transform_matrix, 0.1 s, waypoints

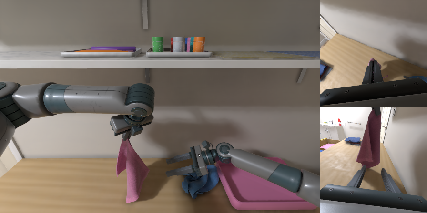R 621 -41 908, 5 92 -39, 100 -6 0, 59. L 610 137 1093, 48 33 -81, 57 -82 -1, 3. Base. Head 0 25. Camera 149 -1 1445, 90 0 -43, 0 -100 0
right matrix: 0.025 0.998 0.052 0.621 0.392 -0.058 0.918 -0.041 0.920 -0.002 -0.393 0.908; gripper: 0.059
left matrix: 0.671 0.568 0.476 0.610 0.459 -0.823 0.335 0.137 0.582 -0.006 -0.813 1.093; gripper: 0.003
base: 0.000 0.000 0.000
head: 0.001 0.437

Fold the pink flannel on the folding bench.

right matrix: 0.015 0.999 0.034 0.622 0.372 -0.037 0.928 -0.036 0.928 -0.002 -0.372 0.906
left matrix: 0.671 0.568 0.477 0.610 0.461 -0.823 0.332 0.136 0.581 -0.003 -0.814 1.093; gripper: 0.001
base: 0.001 0.000 0.000
head: 0.001 0.451
